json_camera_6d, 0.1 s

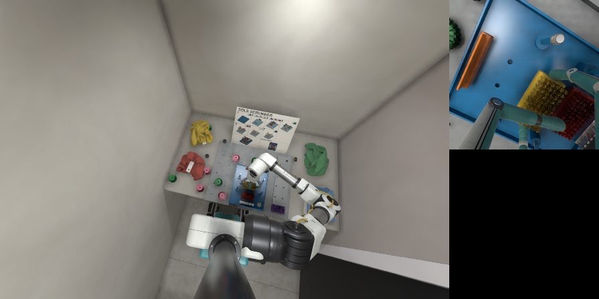R 174 217 1211, 1 40 92, -23 89 -39, 93, tips 0 53 154, 46 24 200, -47 25 200. Base. Camera 2033, 0 -40 -92
{"arm": {"position": [0.174, 0.217, 1.211], "rotation": [0.973, 0.208, -0.097, -0.229, 0.892, -0.390], "gripper": 0.093, "thumb": [0.000, 0.053, 0.154], "index": [0.046, 0.024, 0.200], "middle": [-0.047, 0.025, 0.200]}, "base": [0.000, 0.000, 0.000]}

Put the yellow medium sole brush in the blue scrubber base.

{"arm": {"position": [0.174, 0.219, 1.215], "rotation": [0.974, 0.205, -0.096, -0.226, 0.893, -0.388], "gripper": 0.078, "thumb": [0.000, 0.053, 0.154], "index": [0.019, 0.020, 0.197], "middle": [-0.019, 0.021, 0.197]}, "base": [0.000, 0.000, 0.000]}
